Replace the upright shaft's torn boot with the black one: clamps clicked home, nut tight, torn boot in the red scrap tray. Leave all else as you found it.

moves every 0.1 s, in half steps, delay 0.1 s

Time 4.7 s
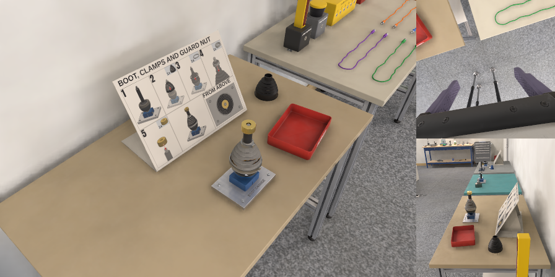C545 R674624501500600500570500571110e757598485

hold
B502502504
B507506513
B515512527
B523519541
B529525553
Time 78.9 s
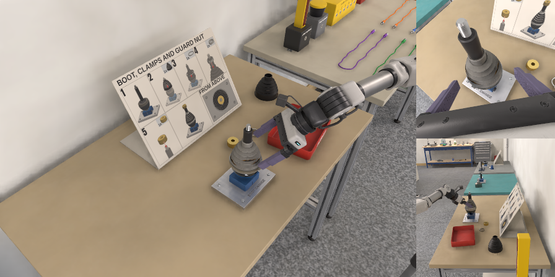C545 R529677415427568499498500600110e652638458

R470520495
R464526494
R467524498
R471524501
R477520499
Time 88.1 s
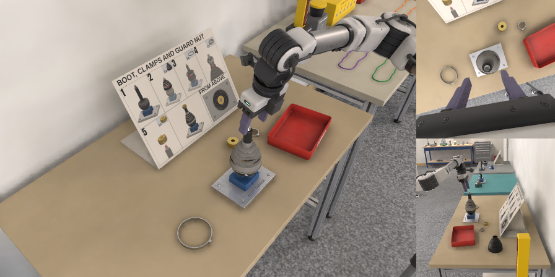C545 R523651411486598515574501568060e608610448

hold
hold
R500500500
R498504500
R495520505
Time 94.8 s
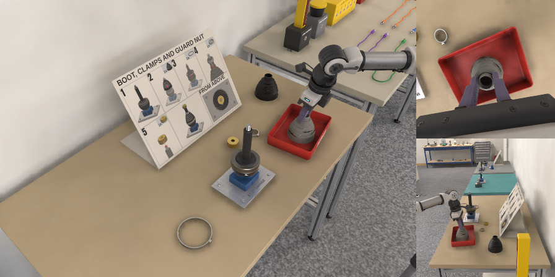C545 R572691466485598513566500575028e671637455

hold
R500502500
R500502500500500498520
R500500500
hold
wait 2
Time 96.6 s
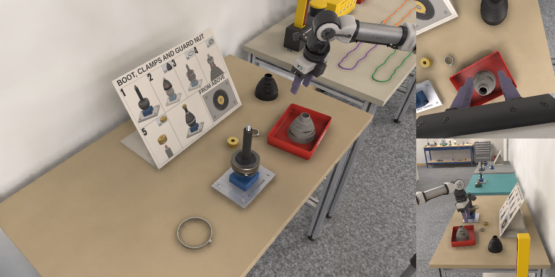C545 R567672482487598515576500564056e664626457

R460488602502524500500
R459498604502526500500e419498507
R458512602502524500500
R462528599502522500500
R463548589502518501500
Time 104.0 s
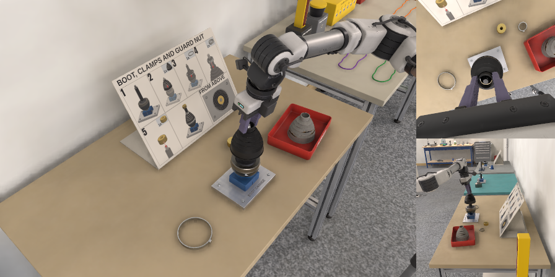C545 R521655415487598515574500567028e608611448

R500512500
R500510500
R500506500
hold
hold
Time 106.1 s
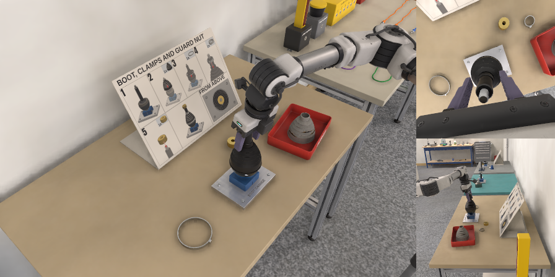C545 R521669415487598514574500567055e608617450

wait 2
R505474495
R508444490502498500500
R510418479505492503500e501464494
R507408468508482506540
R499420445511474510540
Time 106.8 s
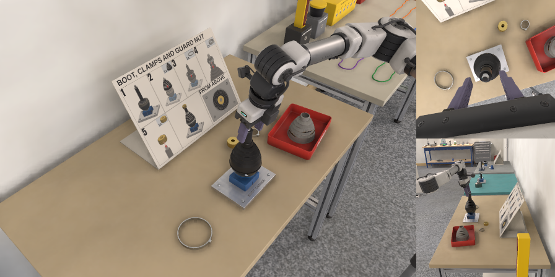C545 R522657412484597516572500570055e609612449

R492440424511472514540
R483478411512470516540
R477510411512468516540
R473536418510466516538
R471550429508466519500
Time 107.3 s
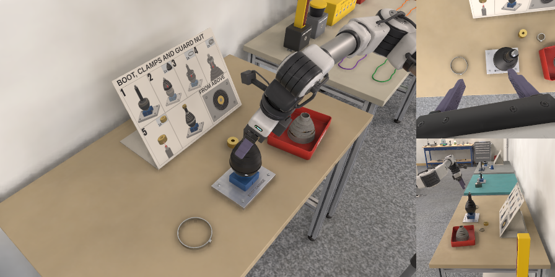C545 R519649392467592520550500586093e603605444

R469560439508466519500
R469566448507468519500
R469572456507468519500e486550503
R469576464505466519500
R466580471503466520500
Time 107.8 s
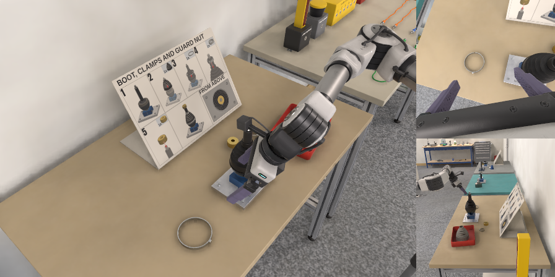C545 R511666377447584513523499597110e597614442

R464584478503466520500
R459590485501468520500
R455596492499468521500
R449596500498470519500
R445592503500474516500
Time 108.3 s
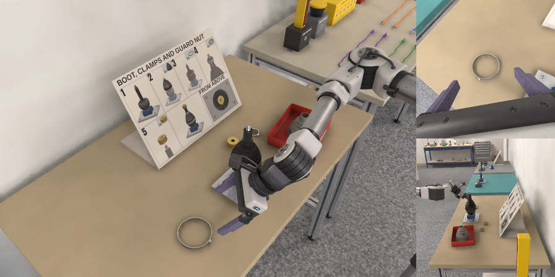C545 R501689372432573495493500600110e598630444

R445576501499484513500e491562486
R452556497499492506500e486550483
R471528499e487524487
R490510502
hold
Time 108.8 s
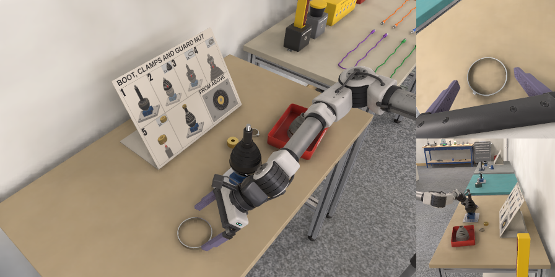C545 R490703371428568487482499598110e595643441

hold
hold
hold
R487510499
R477520497
R472526494
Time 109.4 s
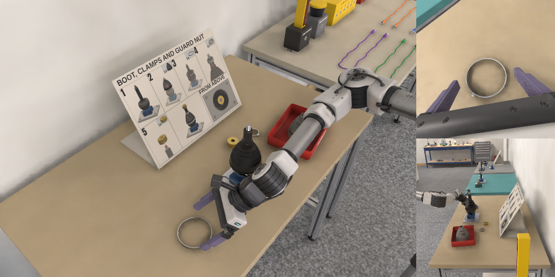C545 R488704371428568488483500598110e595643441

R474524496
R485514497
hold
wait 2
R500500500498500500472
hold
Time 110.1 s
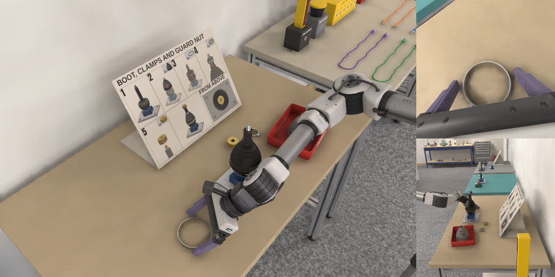C545 R484708370428568488483500598110e591645438

R498500500500500500500
hold
R500500500
hold
R500498500
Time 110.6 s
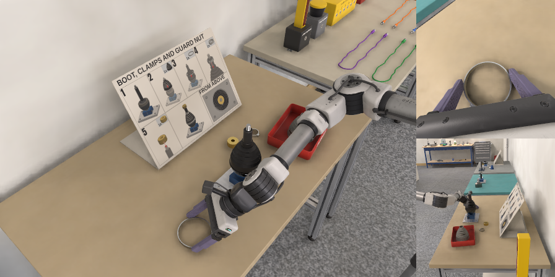C545 R484708370428568487483500598090e591646438

R500488500
R500476500
R500470500
R500472500
R500482500
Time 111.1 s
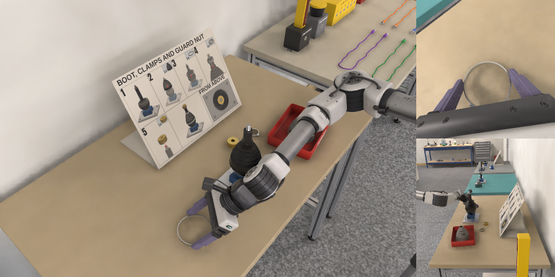C545 R484704370428568487483500598090e591643438

hold
R500498500
hold
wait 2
R503476503
R509450510500502500500
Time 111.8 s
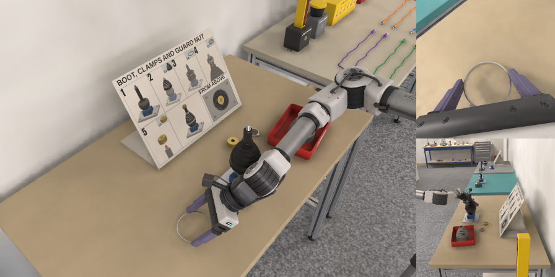C545 R484702371428568487483500598090e591641438

R515422521500504500500
R521408528500506500500
R524400533500506500500e531438528
R529402536500506500500e541442527
R532406542500508500500
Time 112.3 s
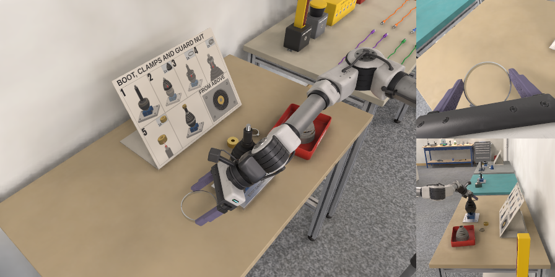C545 R488682376427568490486500599090e597628443

R533408546500508500500
R536410549500508500500
R541414552500508500500
R544420557500506500500
R550428562500506498500
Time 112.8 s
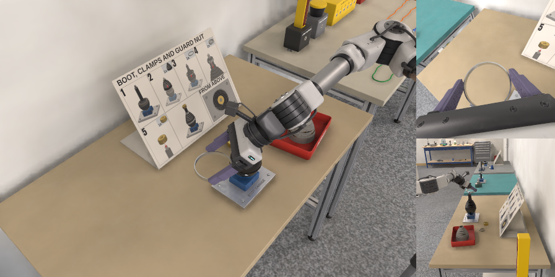C545 R498659388427568495493500600090e610613450

R555440569500506498500
R560456572
R562488574500502500500
R562520570e589528522
R545550551
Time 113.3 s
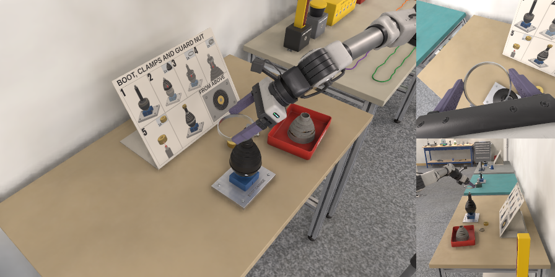C545 R512646406427568498497500600090e632606455

R526568531
R511582514
R503588503
R500588500
R500584500
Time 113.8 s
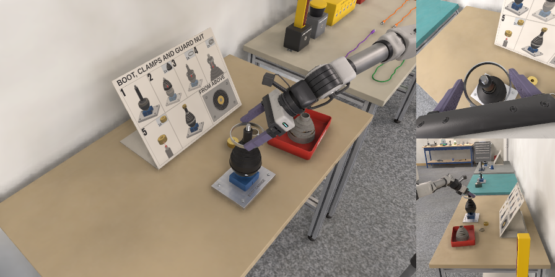C545 R519663414427568498497500600090e642618458

R500568500
R500550500
R500526500
R502510500
hold
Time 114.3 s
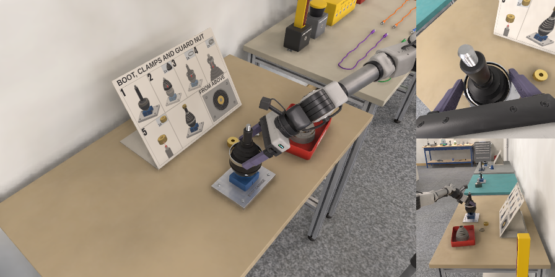C545 R519679414427568498497500600090e641628459

hold
R500508502
R500518502
R500522500
R500522500
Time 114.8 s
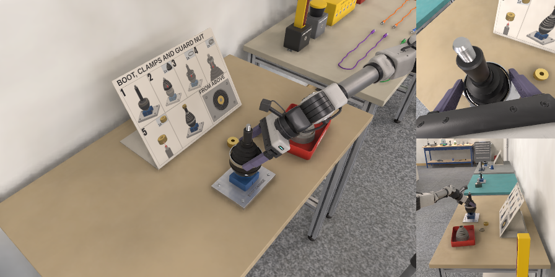C545 R519680414427568498497500600090e641629459

R500522500
R500522500
R500514500
R500510500
hold
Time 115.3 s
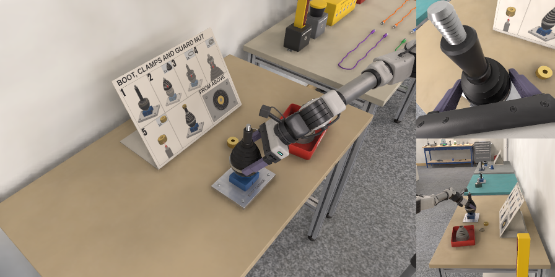C545 R519685414426568498497500600090e641632459

hold
R500504500
R500500500
R500498500
hold
hold
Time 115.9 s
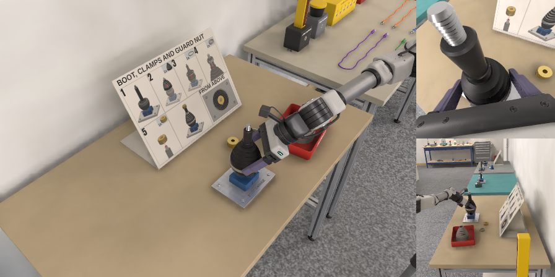C545 R519685414427568498497500600090e641632459

hold
hold
R500500500
hold
hold
R500500500500500500520
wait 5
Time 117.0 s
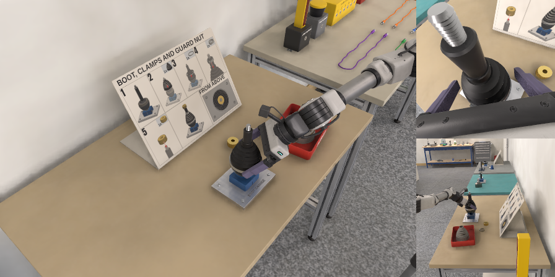C545 R519685414427568498497500600110e641632459

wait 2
R518484500
R538466503500502498500e535478502
R557450515500506492500
R565446530500512484460
R562456553499516478460
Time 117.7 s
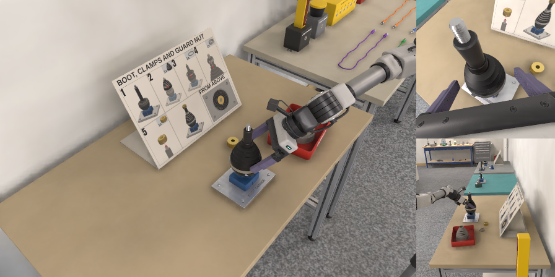C545 R526679415428570499499500600110e647627459

R552470572498520472460
R536486584495522470460
R524498583495522470469
R513512581495522470500
R508518576493520471500
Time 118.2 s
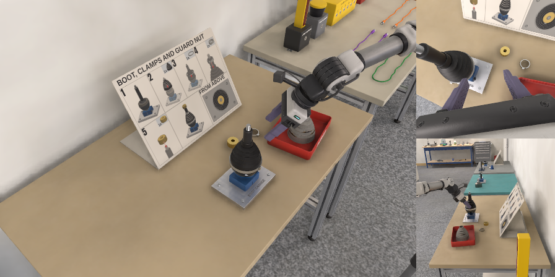C545 R537672433447585509517500599070e654610457

R501524574491520471500
R498530570491522471500
R493538567491522471500
R488542564491522471500
R486552561489522472500
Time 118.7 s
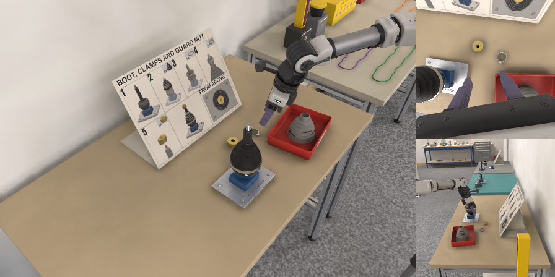C545 R537679452473596509535501594055e643609457

R485562557488520474500
R483576549488520476500
R484582539489518478500
R491578523493512487500
R496564509497506495500
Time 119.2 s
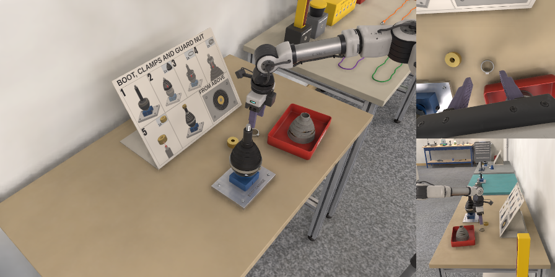C545 R533696466498600501551500586055e623619455

R500536502
R500512500
hold
hold
R500510500
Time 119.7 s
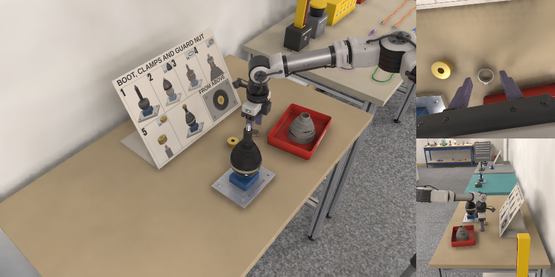C545 R533705467500600500554500584055e620624455

R500520500
R500528500
R500526500
hold
R500504500
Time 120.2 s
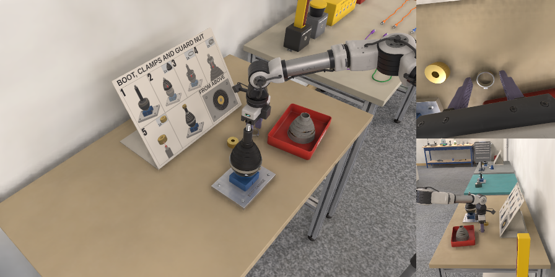C545 R533710467500600500554500584055e620627455

hold
hold
R500500500500500500471
hold
hold
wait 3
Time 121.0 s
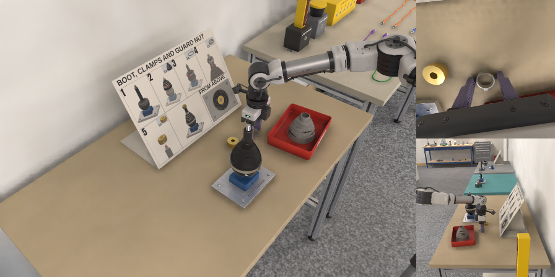C545 R533711467500600500554500584038e620627455

hold
hold
R500494500500500500492
R500482498
R500472500
R500468500
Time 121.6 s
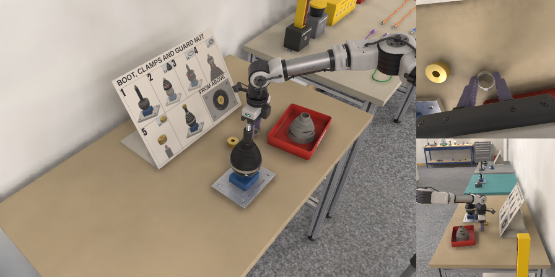C545 R533708467500600500554500584033e620626455

R500476500
hold
hold
hold
R499476494
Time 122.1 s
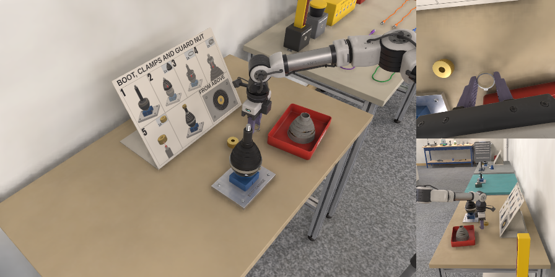C545 R533704467500600500554500584033e620624455

R497450486
R495422477500498500500
R494410466
R491402461500498500500
R490402455500498500500
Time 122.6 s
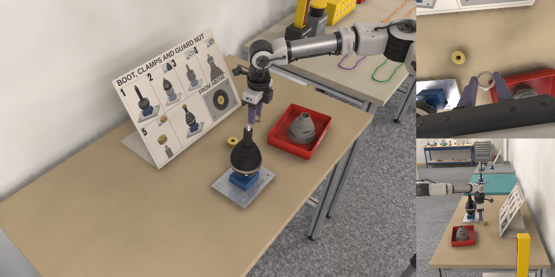C545 R532688462500600500553500585033e621616454

R489404451500496500500
R488406447
R487408444500496498500
R486412440500496498500
R484418432
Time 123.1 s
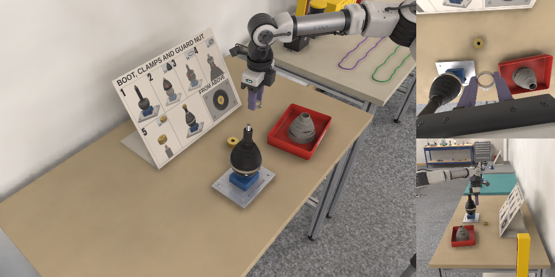C545 R529663448500600501550499586033e620603451

R483424426498498500500e478478485
R481436418498496500500e470494486
R477452411e465492483
R476480405
R478506407
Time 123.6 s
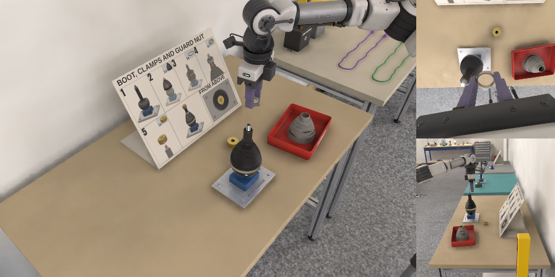C545 R524646427500600500548500588033e614597446

R484532432
R488548460
R494562485
R499568494
R500562502
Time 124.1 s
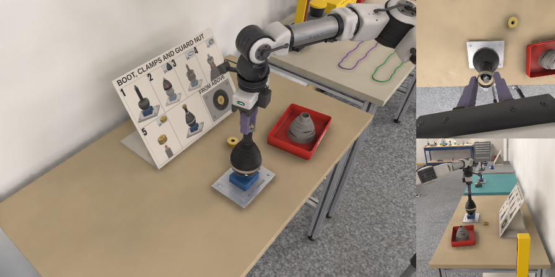C545 R521657415500600500548500588033e607599444

R500548502
R500528502
hold
R500500500
hold
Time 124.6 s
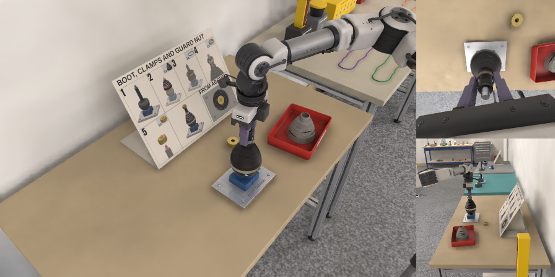C545 R521666415500600500548500588033e607604446

R500500500500500500490
R500504500
R500508500
R500510500
R500508500
hold
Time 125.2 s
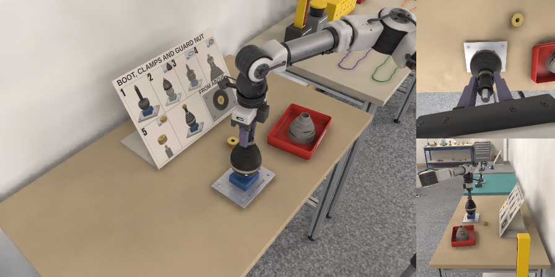C545 R521667415500600500548500588033e607605446

R500502500
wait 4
R500506500
R500514500
R500518500
R500516498
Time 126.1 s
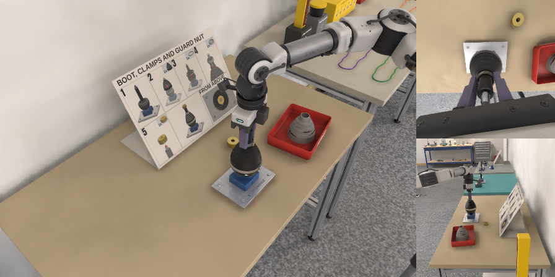C545 R521669415500600500548500588033e606606446

R500510498
R500510500
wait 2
R500504500
R500500500
R500498500
R500496500
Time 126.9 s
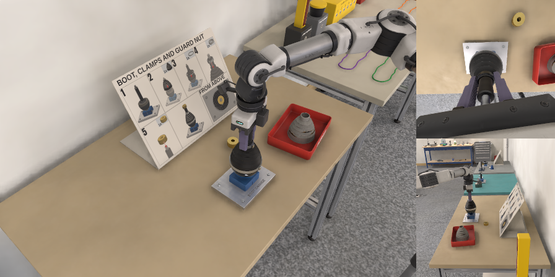C545 R521670415500600500548500588033e606606446

hold
hold
R500498500
hold
hold
R500500500500500500522
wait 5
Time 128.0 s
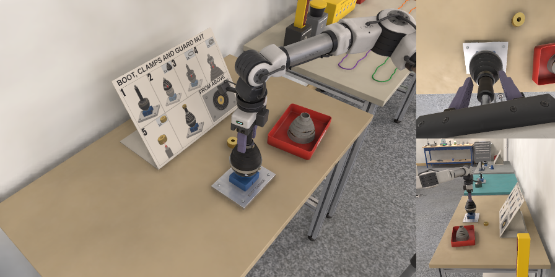C545 R521670415500600500548500588055e606606446

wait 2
R500474500
R500446500
R500424500
R499418504
R495426522
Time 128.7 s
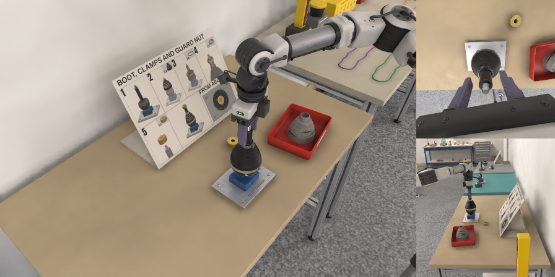C545 R521661415500600500548500588055e607602445

R490442544500502500505
R484474574500504500500
R480504591500504500500
R481538595502506500500
R483560586502506500500
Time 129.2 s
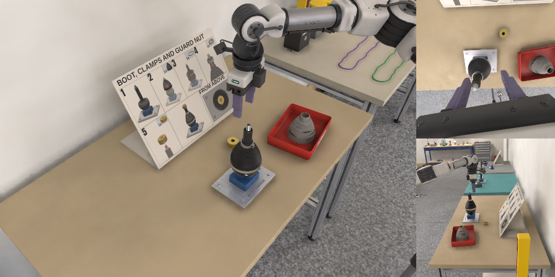C545 R518650428500600500550500587060e607599444

R489578575500508500500
R490590564500508500500
R492596555502508501500
R496600544502506501500
R498604537500506500500
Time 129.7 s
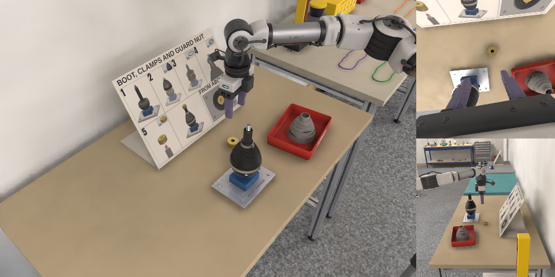C545 R514670447500600500556500583060e605611447

R499604531500506500500
R502600524
R502590516500504502500
R502574510
R501558504
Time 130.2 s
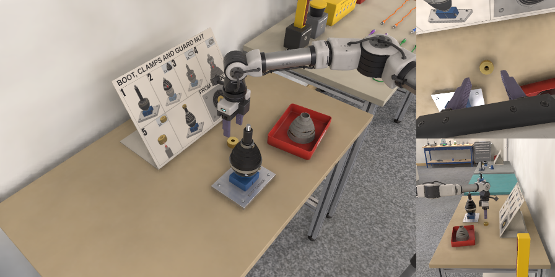C545 R514696454500600500559500581060e604625448

R500532500502500500500
R500512498
hold
hold
R500512500
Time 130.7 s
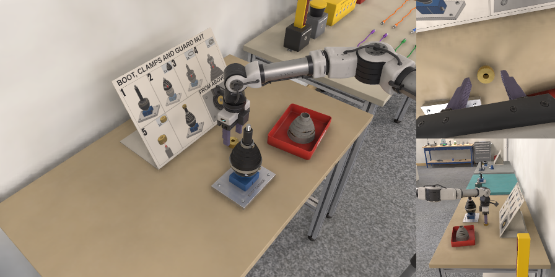C545 R515704455500600500560500580060e604629448

R502524500
R502530500
R502528500
R500518500
hold
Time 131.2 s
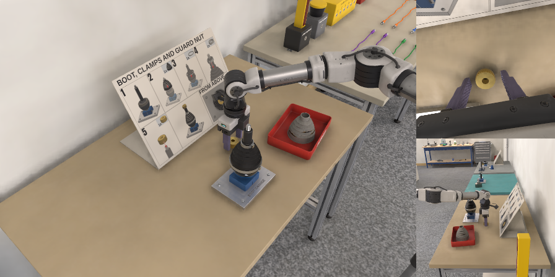C545 R515709455500600500560500580060e604631448

R500500500
hold
hold
R500500498
R499500496500500500467
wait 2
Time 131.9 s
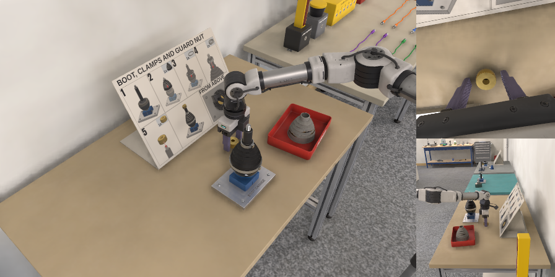C545 R515710454500600500560500580060e604632448

hold
hold
hold
R500498500
R500488500
R502476500
